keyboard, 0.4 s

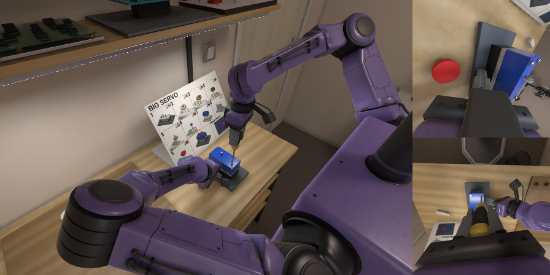R 101 428 455, 0 100 1, -55 1 -84, 30. L 49 634 459, 42 77 48, 52 -64 57, 0. Base. Camera 1523, 0 68 73, 100 -1 0

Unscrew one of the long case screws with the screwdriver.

R> a2 r1 q47 x10
